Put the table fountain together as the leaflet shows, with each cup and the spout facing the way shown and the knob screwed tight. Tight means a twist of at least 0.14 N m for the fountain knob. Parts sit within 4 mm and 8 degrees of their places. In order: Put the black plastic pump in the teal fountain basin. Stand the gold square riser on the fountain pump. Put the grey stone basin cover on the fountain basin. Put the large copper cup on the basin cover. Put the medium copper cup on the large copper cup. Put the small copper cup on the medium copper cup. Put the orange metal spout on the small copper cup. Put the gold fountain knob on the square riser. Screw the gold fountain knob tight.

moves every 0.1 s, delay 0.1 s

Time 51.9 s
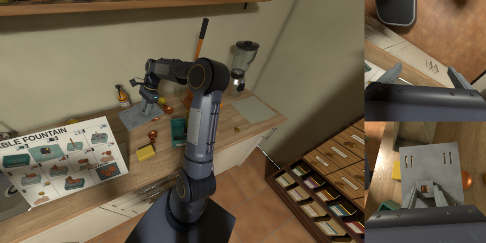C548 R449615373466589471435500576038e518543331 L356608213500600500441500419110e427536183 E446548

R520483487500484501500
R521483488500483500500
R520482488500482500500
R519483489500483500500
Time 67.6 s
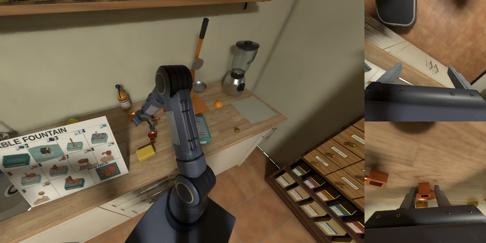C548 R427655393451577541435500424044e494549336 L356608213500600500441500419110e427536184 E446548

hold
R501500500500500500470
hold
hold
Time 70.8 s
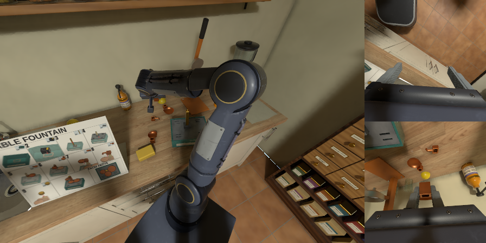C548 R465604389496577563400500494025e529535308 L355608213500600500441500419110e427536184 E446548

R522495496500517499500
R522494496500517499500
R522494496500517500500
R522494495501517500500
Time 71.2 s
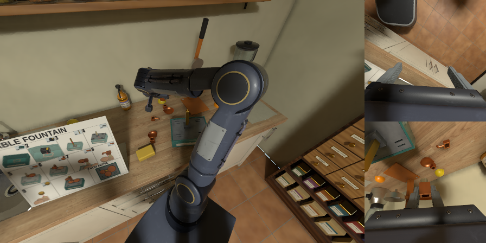C548 R474602388512577562402501519025e529535308 L355608213500600500441500419110e427536184 E446548

R522495495501517500500
R521495495500517500500
R521496495500518500500
R519497493500517499500
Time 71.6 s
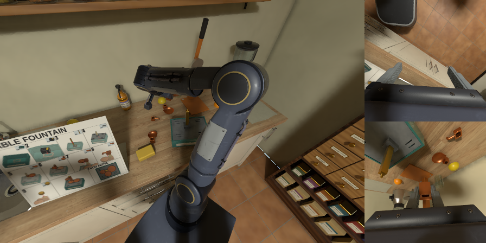C548 R483600386527577557410500543025e529535308 L355608213500600500441500419110e427536184 E446548

R517497492500517499500
R515497492500517500500
R514499492500517500500
R515500492500517500500
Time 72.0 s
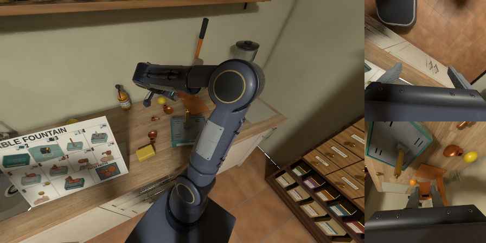C548 R490599383541577548423501564025e527535309 L355608213500600500441500419110e427536184 E446548

R515500492500516500500
R514500491500516500500
R514500491500517500500
R513500491500517500500
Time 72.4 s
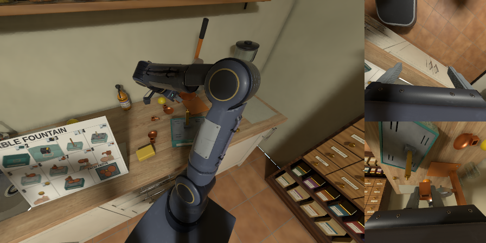C548 R496599380551577537441501581025e526535311 L356608213500600500441500419110e427536184 E446548

R513500491500517499500
R513499491500517499500
R513500491500517500500
R512500491501516500500
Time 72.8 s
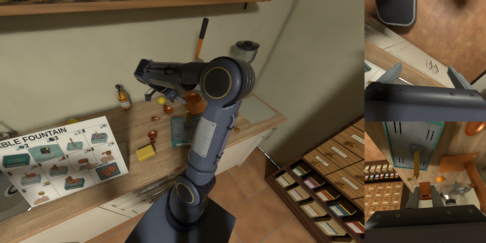C548 R501599376560577523463501593025e524535313 L355608213500600500441500419110e427536184 E446548

R510502492500514500500
R508504493500512499500
R506506495500508499500
R505507497500505500500
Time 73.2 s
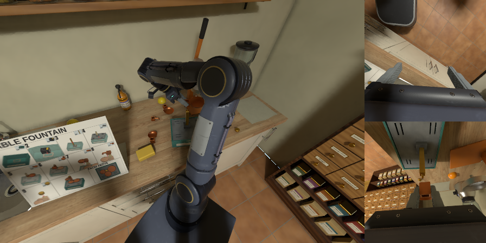C548 R505600373563577510484501599025e522535314 L356608213500600500441500419110e427536184 E446548

R503509498
R501510499
R500508499
R501507499
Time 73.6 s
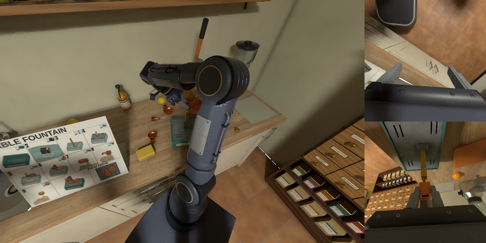C548 R506604373564577507488501599025e521536315 L356608213500600500441500419110e427536184 E446548

R501505499
R501503499
hold
hold
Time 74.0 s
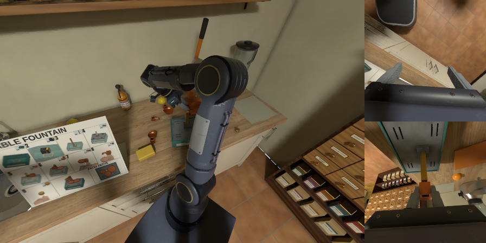C548 R506607373564577507488501599025e521536315 L356608213500600500441500419110e427536184 E446548

hold
R501500500
hold
R501501499
R502503499501501500500
R502504499
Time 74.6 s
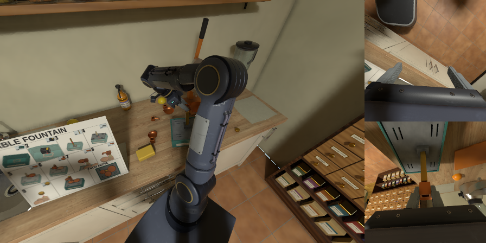C548 R506607373564577507488501599025e521536316 L356608213500600500441500419110e427536184 E446548

R501505499
R501506499
R501508500
R502509500
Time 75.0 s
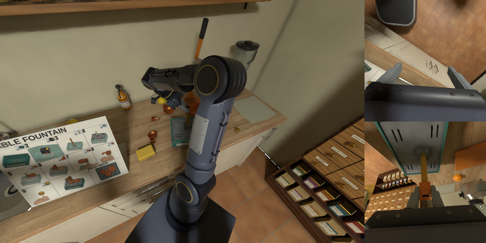C548 R506610372564577507489500599025e520536316 L355608213500600500441500419110e427536184 E446548

R501510500
R500512499
R500515499
R500517499
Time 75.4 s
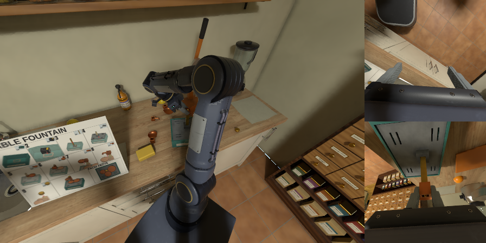C548 R507614373564577507489500599025e519536318 L356608213500600500441500419110e427536184 E446548

R501518499
R501519499e497503509
R501519499
R501519500
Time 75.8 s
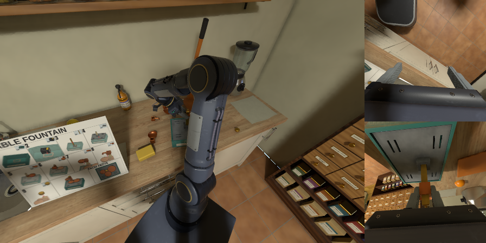C548 R507622373564577507489500599025e517537321 L356608213500600500441500419110e427536184 E446548

R501520501
R501518501
R501515499
R501511499
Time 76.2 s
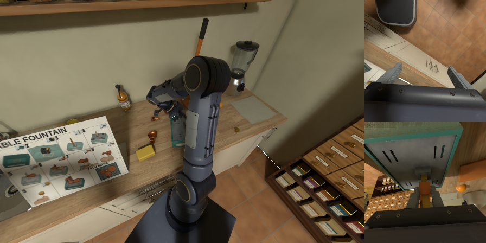C548 R507631373564577507489500599025e514539325 L356608213500600500441500419110e427536184 E446548

R501509499
R501506499
R501504499
R501502499
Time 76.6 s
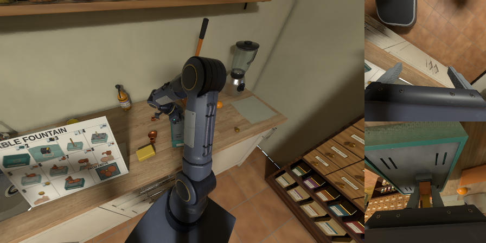C548 R507635373564577507489500599025e513540326 L356608213500600500441500419110e427536184 E446548

R501501499
hold
hold
R501501499
R501502498
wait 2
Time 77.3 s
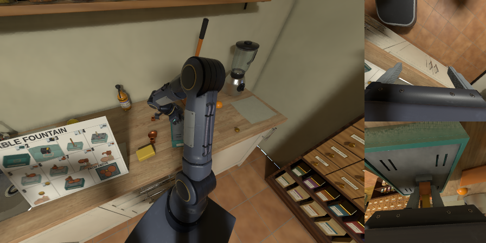C548 R507636373564577507489500599025e513540327 L356608213500600500441500419110e427536184 E446548

R501502498500500500519
hold
hold
hold
hold
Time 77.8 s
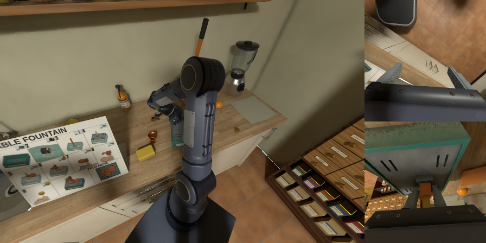C548 R506636372564577507489500599039e512540327 L356608213500600500441500419110e427536184 E446548

R501499500
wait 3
R499498499
R497497498
R493495498
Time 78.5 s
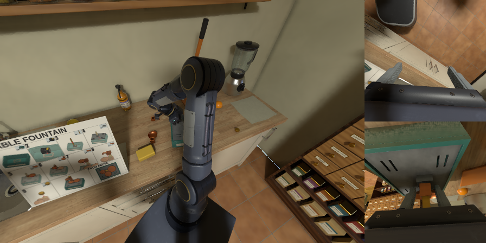C548 R506636372564577507489500599044e512540327 L356608213500600500441500419110e427536184 E446548

R490493498
R486491499500499501500
R484490499500498501500
R482490501499496502500
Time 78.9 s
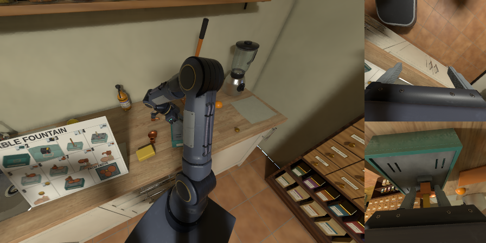C548 R501633372563577508488500599044e512540326 L356608213500600500441500419110e427536184 E446548

R482491502499494503500
R482492505498491504500
R481492508498488505500
R482494510498486506500
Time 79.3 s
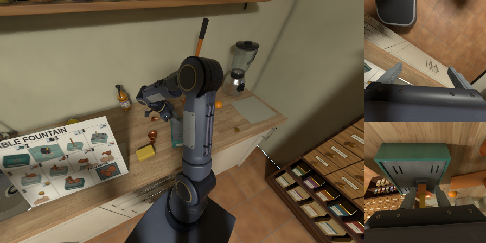C548 R493629374559580512478501597044e511540326 L356608213500600500441500419110e427536184 E446548

R482495510497484507500
R482495510497484508500
R482495511497484508500
R483495511497484507500
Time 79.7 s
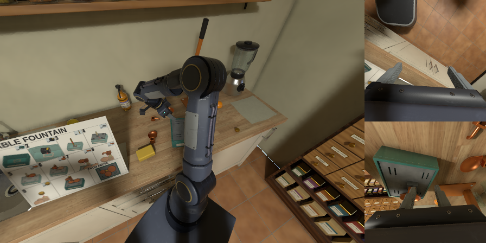C548 R485627378546586521456502590044e513539324 L356608213500600500441500419110e427536184 E446548

R484496512497483506500
R487497513497483505500
R490499514496483504500
R493501515495484503500
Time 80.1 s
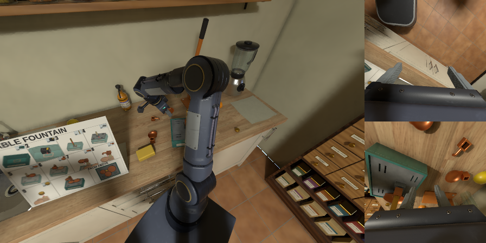C548 R478626384533591526435501576044e514539324 L356608213500600500441500419110e427536184 E446548

R495503516495483502500
R496502516495483502500
R496502515495483501500
R496502515495483501500
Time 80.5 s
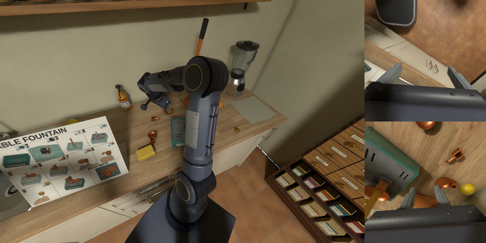C548 R476627390524594526418505558044e514540326 L356608213500600500441500419110e427536184 E446548

R497503515495483501500
R497502515496483502500
R496502515495482502500
R496502515495483501500
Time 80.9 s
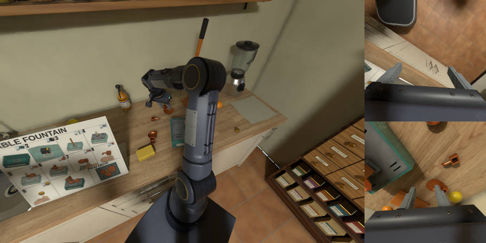C548 R474628397516596524407506535044e514542329 L356608213500600500441500419110e427536184 E446548

R497503515495483501500e502509513
R498503515495482501500
R498503515495483501500
R497503515496483501500
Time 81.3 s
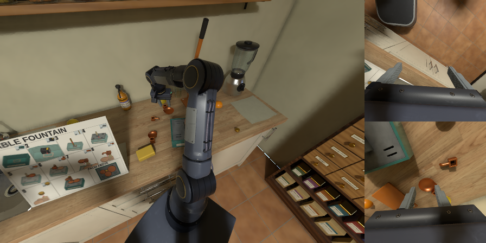C548 R473630404509598520401507510044e514545334 L356608213500600500441500419110e427536183 E446548

R496503515495483501500
R497503514495483501500
R497503514495483502500
R497503514495482502500
